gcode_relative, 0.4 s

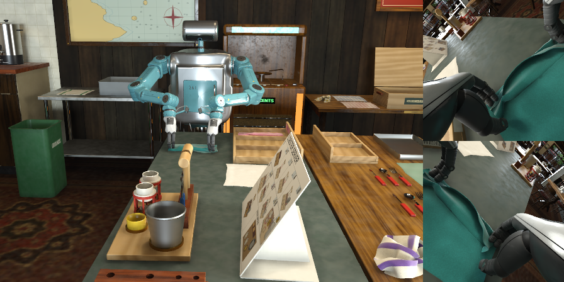R 589 -101 22, -15 -1 -99, 99 5 -15, 37, tips 15 21 124, 21 74 126, 4 73 125. L 602 96 21, -15 1 -99, -99 5 15, 37, tips 15 -21 124, 21 -74 125, 4 -73 126. Base. Camera 2458 190 601, -96 -5 -28, -5 100 1

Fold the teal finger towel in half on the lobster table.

T1 G91 G1 X-16.9 Y0.8 Z1.9 A0.0 B0.0 C0.0 S36.4
T2 G91 G1 X-22.3 Y1.1 Z1.5 A0.3 B0.4 C0.0 S35.2
T2 M100 (index) 0.0 1.0 0.1
T2 M100 (middle) 0.5 1.6 -1.0
